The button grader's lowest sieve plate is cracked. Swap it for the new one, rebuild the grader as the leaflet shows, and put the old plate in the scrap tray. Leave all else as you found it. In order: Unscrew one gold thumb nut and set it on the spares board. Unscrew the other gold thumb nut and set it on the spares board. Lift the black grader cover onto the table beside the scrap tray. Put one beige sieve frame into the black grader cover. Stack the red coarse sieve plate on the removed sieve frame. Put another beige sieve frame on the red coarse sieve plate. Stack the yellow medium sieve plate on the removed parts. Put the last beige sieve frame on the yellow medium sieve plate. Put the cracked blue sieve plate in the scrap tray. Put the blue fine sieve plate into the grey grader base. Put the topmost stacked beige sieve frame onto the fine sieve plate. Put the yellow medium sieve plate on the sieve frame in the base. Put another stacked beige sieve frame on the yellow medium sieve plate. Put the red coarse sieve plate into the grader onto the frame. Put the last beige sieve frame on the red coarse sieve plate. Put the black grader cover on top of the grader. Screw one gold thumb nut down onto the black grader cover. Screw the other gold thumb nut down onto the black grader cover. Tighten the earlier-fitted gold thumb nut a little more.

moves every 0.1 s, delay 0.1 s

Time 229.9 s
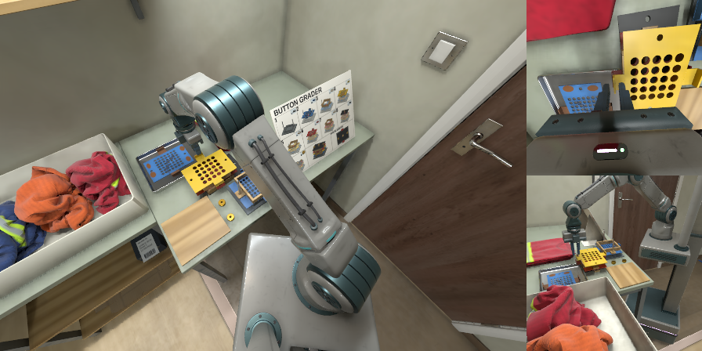C557 R434653378502600501562500422016e486555320 E506557

hold
hold
R500504499
R500508499
R500511499
R500511499
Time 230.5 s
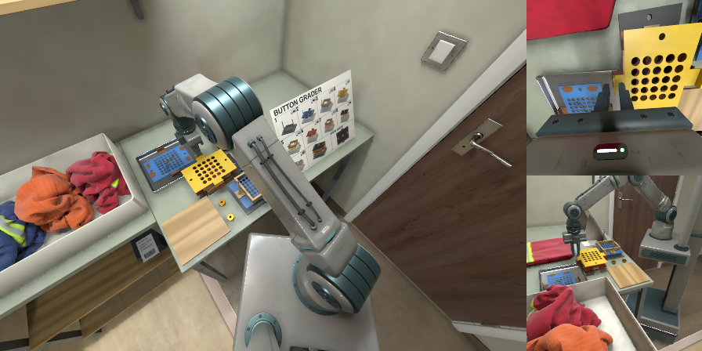C557 R434655378501600502562501422016e485556320 E506557

R500511500
R499509500
R499505501
R500502500
hold
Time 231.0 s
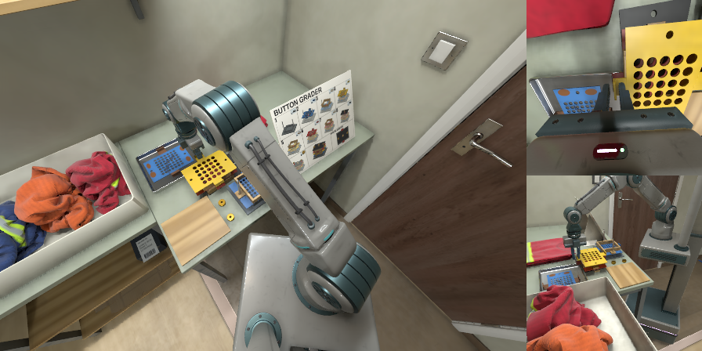C557 R433659378501600502562501422016e484558321 E506557

hold
hold
R500502500
hold
hold
R500502499500500499484
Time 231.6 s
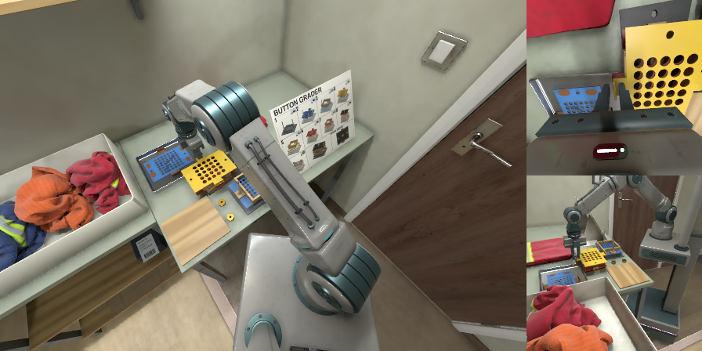C557 R433659378501600502562501422016e484558321 E506557

hold
hold
R501502500
R500502500501500500500
hold
